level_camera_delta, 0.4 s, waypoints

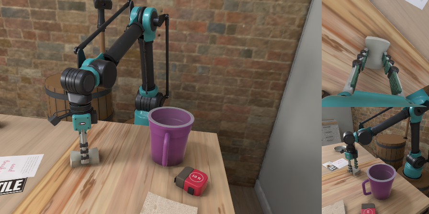R -228 462 630, 0 100 0, -35 0 94, 40. Camera 488, 3 40 92, 100 -7 0

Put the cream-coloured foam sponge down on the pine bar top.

R521474519501500500499
